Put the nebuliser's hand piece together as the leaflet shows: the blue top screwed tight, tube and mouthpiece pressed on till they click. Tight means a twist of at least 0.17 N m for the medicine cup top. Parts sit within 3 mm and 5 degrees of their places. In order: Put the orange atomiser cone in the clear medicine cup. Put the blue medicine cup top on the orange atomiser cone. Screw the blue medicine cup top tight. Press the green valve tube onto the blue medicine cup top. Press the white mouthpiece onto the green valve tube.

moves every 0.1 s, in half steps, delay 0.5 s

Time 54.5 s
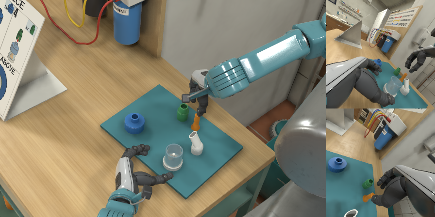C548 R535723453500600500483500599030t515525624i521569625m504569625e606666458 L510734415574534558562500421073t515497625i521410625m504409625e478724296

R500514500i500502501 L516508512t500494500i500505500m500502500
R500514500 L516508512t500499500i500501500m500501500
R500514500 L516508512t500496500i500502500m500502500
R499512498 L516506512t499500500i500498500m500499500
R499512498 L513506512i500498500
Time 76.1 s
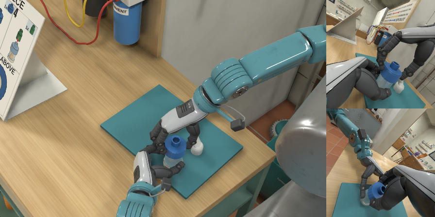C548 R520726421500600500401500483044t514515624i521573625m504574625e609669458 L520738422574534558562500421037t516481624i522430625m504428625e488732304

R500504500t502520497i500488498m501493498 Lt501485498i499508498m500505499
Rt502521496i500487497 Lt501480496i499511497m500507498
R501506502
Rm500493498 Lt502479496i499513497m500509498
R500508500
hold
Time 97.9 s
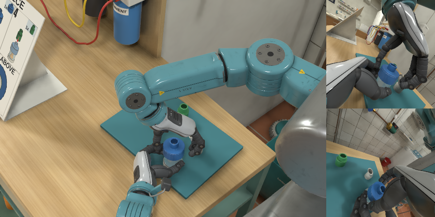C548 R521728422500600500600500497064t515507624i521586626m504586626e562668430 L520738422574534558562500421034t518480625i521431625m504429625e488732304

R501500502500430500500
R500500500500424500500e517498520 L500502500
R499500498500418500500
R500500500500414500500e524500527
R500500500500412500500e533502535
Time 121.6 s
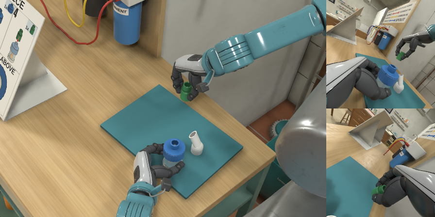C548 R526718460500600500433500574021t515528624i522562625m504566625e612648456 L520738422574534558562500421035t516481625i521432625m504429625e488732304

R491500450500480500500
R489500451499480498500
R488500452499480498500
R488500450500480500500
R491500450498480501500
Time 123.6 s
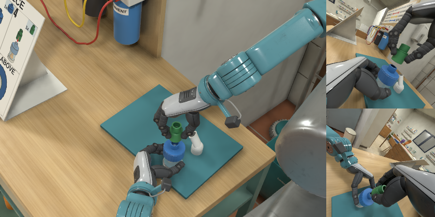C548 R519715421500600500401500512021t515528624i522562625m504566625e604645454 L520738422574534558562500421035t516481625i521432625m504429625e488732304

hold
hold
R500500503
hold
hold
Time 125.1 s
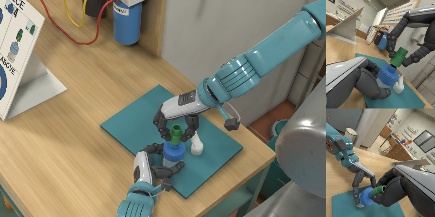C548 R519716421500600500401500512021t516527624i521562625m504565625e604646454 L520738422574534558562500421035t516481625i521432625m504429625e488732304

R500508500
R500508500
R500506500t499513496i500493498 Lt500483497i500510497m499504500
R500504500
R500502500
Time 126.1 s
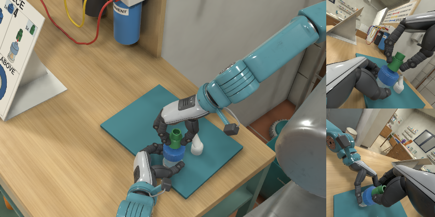C548 R520719421500600500401500512021t515527624i522562625m504565625e604648454 L520738422574534558562500421035t516481625i521431625m503429626e488732304

R498506501i499489496
R498506501
R498506501
R500504503
R501504502
hold
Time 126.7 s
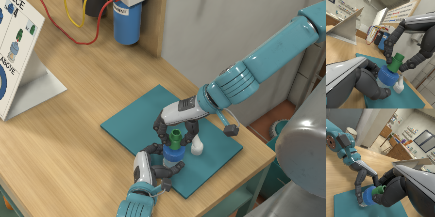C548 R520720421500600500401500512020t515528624i522561625m504565625e603647454 L520738422574534558562500421035t516481625i521431625m503429626e488732304

hold
R498502501t503523493i499487496m500490497
Rt503526491i499486495m500489496
Rt503529490i498484494m500488495
hold
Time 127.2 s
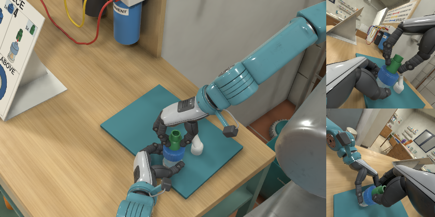C548 R520721421500600500401500512020t515528624i522561625m504565625e603648454 L520738422574534558562500421035t516480625i521431625m503429626e488732304

R500504500
R500506500
hold
R501508502 Lt500484497m500505498
hold
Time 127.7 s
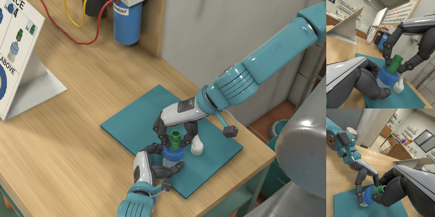C548 R519721421500600500401500512019t516528624i521561625m503564625e603648454 L520738422574534558562500421035t516480625i521431625m503429626e488732304

R500508503
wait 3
R500510503
R500512503
hold
R500514503
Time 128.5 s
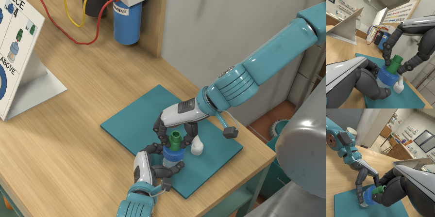C548 R520721421500600500401500512019t516528624i520561625m503564625e603649454 L520738422574534558562500421035t516480625i521431625m504429625e488732304

hold
Rt501528489i500484494
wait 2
R500514503
R500516503
R501518504
R501518504
R501520504t502529490i499484494m501491497
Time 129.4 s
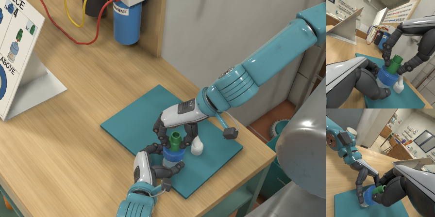C548 R519722420499600500401499512019t516528624i521560625m503564625e603649454 L520738422574534558562500421035t515480625i521431625m504428625e488732304

Lt502484497
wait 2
R501516502
R501514502
R500512503
R500508503
R501504502
R501502502
R501498502
R501496502
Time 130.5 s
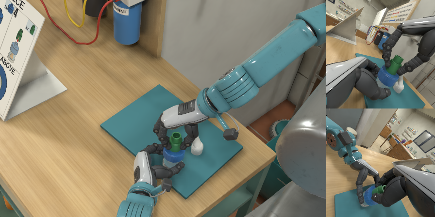C548 R520722420499600500401499512019t517528624i522559624m504563624e603649454 L520738422574534558562501421035t515480625i521431625m504428625e488732304

R500494500t501525491i498485494
R500494500t501519494i498489496m501492497
Rt501522492i498487494m501491496
Rt502525491i498485494m501490496
R499496498t502528489i499482492m501488495
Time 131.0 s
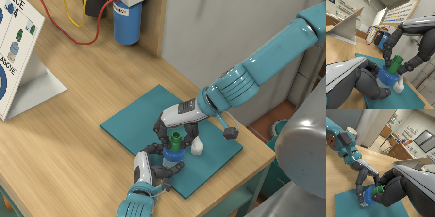C548 R520721421500600500401500512019t516529624i522560625m504565625e603649454 L520738422574534558562500421035t516480625i522431625m504429625e488732304

Ri499482493
Rt502527490
R500498500t501514496i498491497m500494498
R500500500t499500500i499500500m499500500
Rt500499500i500501500m500501500
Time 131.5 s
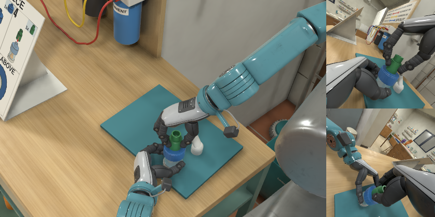C548 R520721421500600500401500512019t516529624i521561625m504565625e603648454 L520738422574534558561500421035t517481625i522431625m504429625e488732304

Rt500499500i500502500m500502500
Rt500499500i500502500m501502500
Rt500498500i500502500m500502500
R500502500t500492500i500510500m500507500
Rt500488500i500515500m500512500
R500496500t500484500i500518500m500516499
R500484500t500486500i499516500m500514499
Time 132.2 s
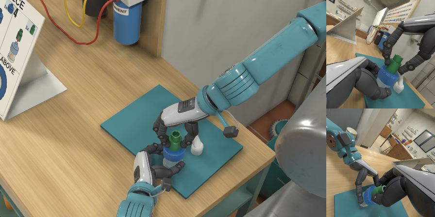C548 R520721420500600500401500512024t516526624i522563625m504567626e603648454 L520738422574534558562500421035t517481625i522432625m504429625e488732304

R500474500
R500474500
R501476502
R501478502
R498478501
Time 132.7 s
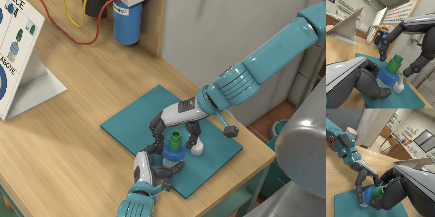C548 R520720420500600500401500512055t516512625i522581626m504582625e603648454 L520738422574534558562500421035t517481625i522432625m504429625e488732304

R498478501
R498482501
R500490500
hold
R500500500
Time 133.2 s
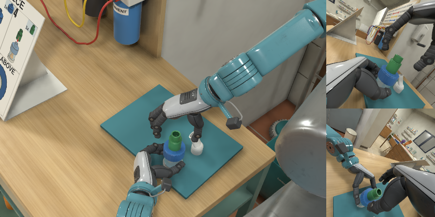C548 R520714420500600500401500512068t516505624i521588625m504588625e605644454 L520738422574534558561500421035t516481625i522432625m504429625e488732304

hold
R501500502
R507502508500508500500
R513504512500514500500 Lt499483497m500504500
R520504514500518500500e514494501
R524504519500520500500
R527504522500520500500
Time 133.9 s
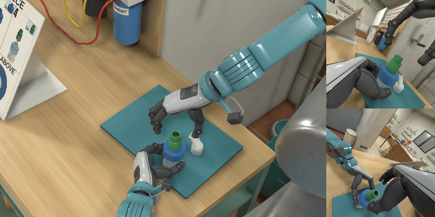C548 R520711420500600500401500512068t516505624i521588625m504588625e606642453 L520738422574534558561500421035t516481625i522432625m504429625e488732304

R528504523500518500500
R531504526500518500500
R532506525500520500500
R531510523502520499500
R528514520500518497500
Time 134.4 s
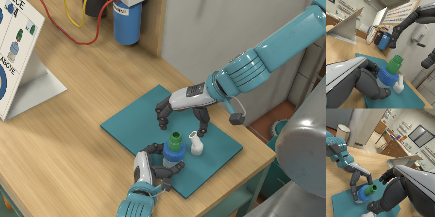C548 R524711424500600500403500524068t516505624i521588625m504588625e609642454 L520738422574534558561500421035t515481625i522432625m504429625e488732304

R520520517500518500500
R515526511500520500500
R508532506500520500500
R501536502500518500500 Lt502483497m500505499
R500536500e480512501
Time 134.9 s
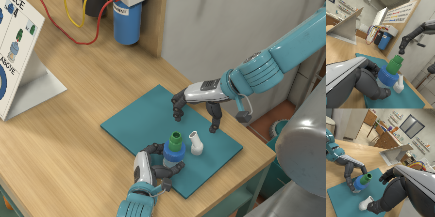C548 R532713430500600500409499541068t516505624i521588625m504588625e616643455 L520738422574534558561500421035t515481625i522432625m504429625e488732304

R500532500e483510499
R499528498e489518502
R500524500
R500514500
hold
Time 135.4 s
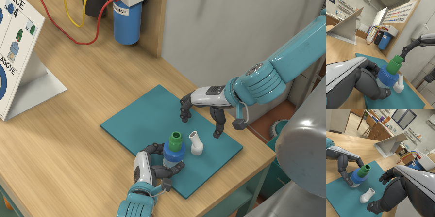C548 R535721432500600500418500557068t516505624i521588625m504588625e614648456 L520738422574534558562500421035t515481625i522432625m504429625e488732304

R500500500
hold
hold
R500508500t500502500
R500514500t500509500i500495500m500497500
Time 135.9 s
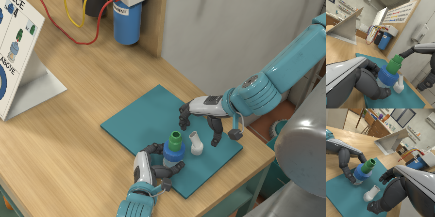C548 R535726432500600500418500557068t516505624i521588625m504588625e613651457 L520738422574534558562500421035t516481625i522432625m504429625e488732304

R500520500t500502500i500498500m500498500
R498522501t500506500i500496500m500497500
R498526501t499498500i501500500m500499500
R498526501
R500528500i500501500
R500526500
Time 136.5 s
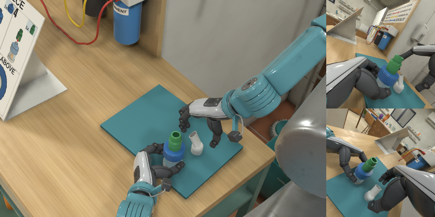C548 R535728432500600500418500557061t516510625i521586625m504587625e612652457 L520738422574534558562500421035t516481625i522432625m504429625e488732304

R500524500t500499500
R500522500
R500520500
R500516500
R498510501
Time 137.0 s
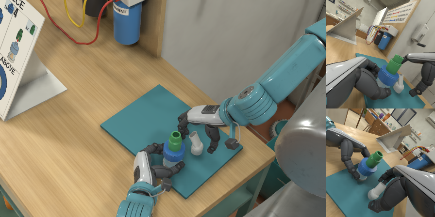C548 R535736433500600500418500557061t515509625i521585625m504585625e611658458 L520738422574534558562500421035t516481625i522432625m504429625e488732304

hold
hold
hold
Rt500504500i500495500m500495500
hold
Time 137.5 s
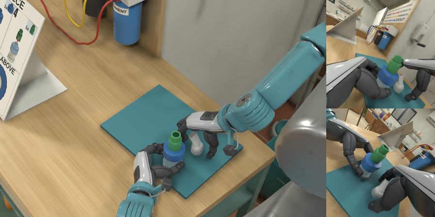C548 R535740433500600500418499557062t515508625i521585625m504585625e610661458 L520738422574534558562500421035t516481625i522432625m504429625e488732304

Rt500504500i500495500m500495500
Rt500504500i500495500m500495500
Rt500504500i500495500m500495500
Rt500504500i500495500m500495500
Rt500504500i500495500m500495500
Rt500504500i500495500m500495500
Rt500505500i500495500m500495500
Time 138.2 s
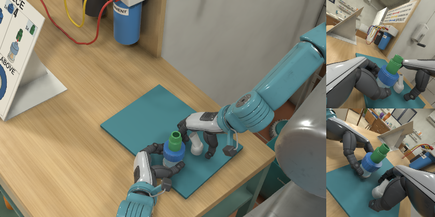C548 R535740433500600500418500557054t515512625i521580625m504581625e610661458 L520738422574534558562500421035t516481625i522432625m504429625e488732304

Rt500505500i500495500m500495500
Rt500505500i500495500m500495500
Rt500505500i500494500m500495500
Rt500505500i500494500m500495500
Rt500505500i500494500m500495500
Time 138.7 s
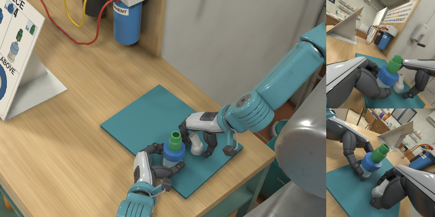C548 R535740433500600500418499557040t515518625i521572626m504573625e610661458 L520738422574534558562500421035t516481625i522432625m504429625e488732304

Rt500501500m500495500
Rt500505499i500497499m500500499
Rt501512497i500494498m500499499
Rt501518495i500491497m500497498
Rt501517495i499490496m501495498
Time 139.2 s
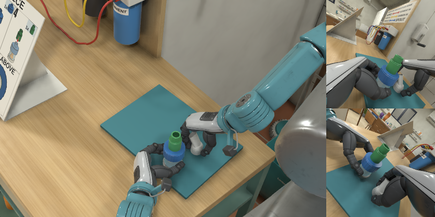C548 R535740433500600500418499557025t515525625i521564626m504565625e610661458 L520738422574534558562500421035t516481625i522432625m504429625e488732304

Rt501517495i499489496m501494498
Rt502516496
hold
hold
R500490500
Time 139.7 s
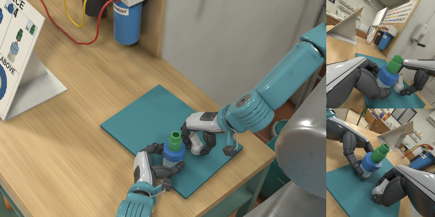C548 R535740433500600500418500557022t515527624i521562626m504564625e610661458 L520738422574534558562500421035t516481625i522432625m504429625e488732304

R500480500
R500474500
R500470500e502472496
R500468500
R500466500
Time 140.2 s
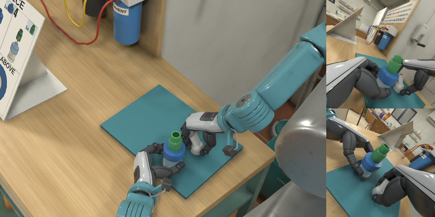C548 R535740433500600500418500557021t515527624i521562625m504564625e610661458 L520738422574534558562500421035t516481625i522432625m504429625e488732304

R498464501500496500500
R498462501500490500500
R500460500499486498500
R500458500499486498500
R500456500500486500500
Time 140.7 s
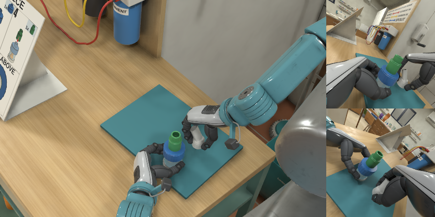C548 R535734432500600500418499557021t515527624i521562625m504564625e611656457 L520738422574534558562500421035t516481625i522432625m504429625e488732304

R500454500500488500500
R500454500500488500500
R500456500500486500500
R499458498500486500500
R495462497500488500500
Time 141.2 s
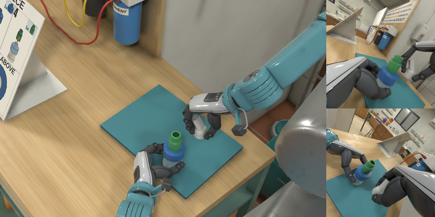C548 R535723433500600500413500550021t515527624i521562625m504564625e615649457 L520738422574534558561500421035t516481625i522432625m504429625e488732304

R486472491500488500500e495478491
R478484484500486500500
R472492480500486500500
R467498478500486500500
R466500476500486500500
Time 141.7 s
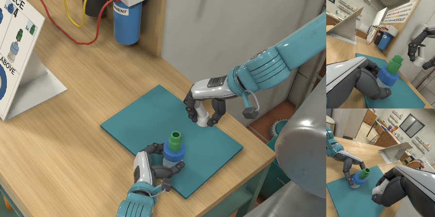C548 R535712432500600500408500539021t515527624i521562625m504564625e621642455 L520738422574534558561500421035t516481625i522432625m504429625e488732304

R467500478500486500500
R469500482500488500500 Lt502483497
R471502482500488500500
R474504483498486501500
R478506487498488501500
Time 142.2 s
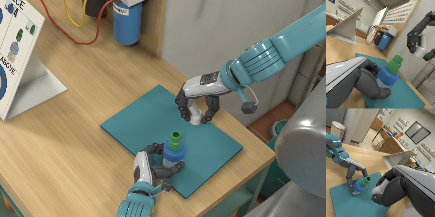C548 R528707427500600501403500526021t515527624i521562625m504564625e614639453 L520738422574534558562500421035t516481625i522432625m504429625e488732304

R486510493500492500500
R492514497
hold
hold
hold
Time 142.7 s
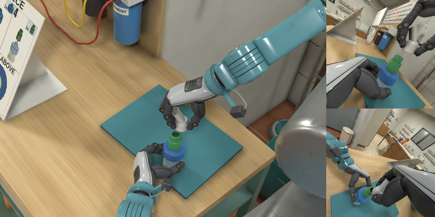C548 R521708423500600500401500515021t515527624i521562625m504564625e608639453 L520738422574534558562500421035t517481625i522431625m504429625e488732304

R500502500
R500504500
R502506499
R502506499e499496498
R502508499
R500508500
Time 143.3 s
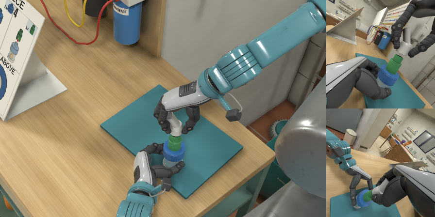C548 R519710422500600500401500512021t515527624i521562625m504564625e606641453 L520738422574534558562500421035t517481625i522431625m504429625e488732304

R500508500
R500508500
hold
R500506500
hold
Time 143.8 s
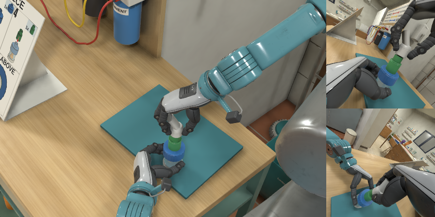C548 R519711421500600500401500512021t515527624i521562625m504564625e605641452 L520738422574534558562500421035t517481625i522431625m504429625e488732304

hold
hold
R500504500t503524492i499484494m500491496
R500506500t504529490i499481493m500489496
R500508500t504530489i499481493
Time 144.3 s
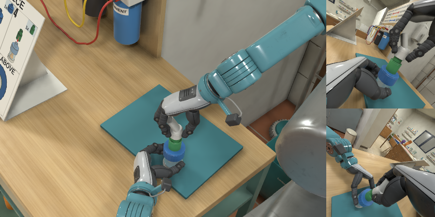C548 R519713421500600500401500512021t515527624i521562625m504564625e605642453 L520738422574534558561500421035t517481625i522431625m504429625e488732304

R500508500
R501510502
R501510502
R500510500
Lt501483496m499506498
hold
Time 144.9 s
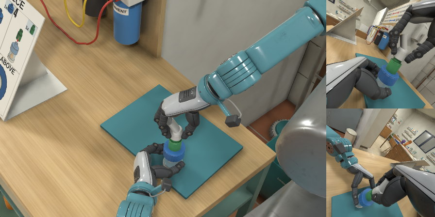C548 R519714421500600500401500512020t516527624i521561625m504563625e605642453 L520738422574534558561500421035t517481625i522431625m504429625e488732304

hold
R500508500
R500510500
R500512500
hold
R501512502
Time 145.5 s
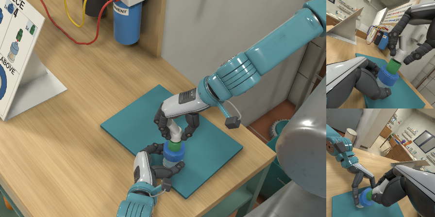C548 R519714421500600500401500512020t517527624i521562625m504563625e604643453 L520738422574534558561501421035t516480625i522432625m504429625e488732304

R501512502
hold
hold
Rt501529489i499481492
hold
hold
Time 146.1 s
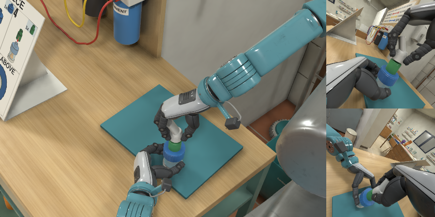C548 R519715421500600501401500512020t517527624i521561625m504563625e604643453 L520738422574534558561501421035t516480625i522432625m504429625e488732304

R500510500
hold
R501510502
R500512503
hold
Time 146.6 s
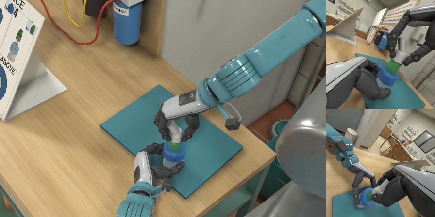C548 R519715421500600500401500512019t516528624i522561625m504563625e604644453 L520738422574534558561501421035t516480625i522432625m504429625e488732304

R500512500
hold
hold
hold
R501514502
